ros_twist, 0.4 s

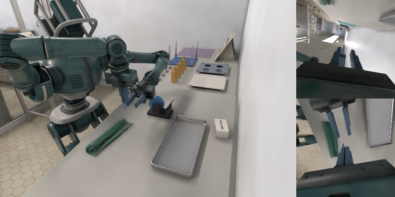R 446 -52 1092, -3 10 -100, 97 26 0, 2. L 434 -4 1047, 27 -96 -12, 96 27 0, 29. Base. Camera 933 -485 1440, -57 67 -48, 77 63 -5

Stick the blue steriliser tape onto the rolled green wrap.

right_twist: {linear: {x: 0.000, y: 0.000, z: 0.000}, angular: {x: 0.00, y: 0.00, z: 0.00}}
right_gripper: {position: 0.003}
left_twist: {linear: {x: -0.004, y: 0.015, z: 0.003}, angular: {x: 0.00, y: 0.00, z: 0.00}}
left_gripper: {position: 0.023}
cmd_vel: {linear: {x: 0.000, y: 0.000}, angular: {z: 0.000}}
